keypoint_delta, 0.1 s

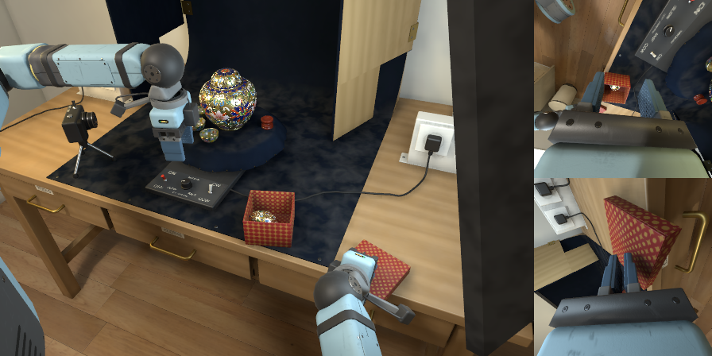R 169 647 506, 45 54 71, -26 84 -47, 8. L -199 461 686, 0 100 0, 12 0 99, 54. Camera 691, -2 63 78, 100 4 0

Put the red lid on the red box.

R469521472520459506521472510 L500500500
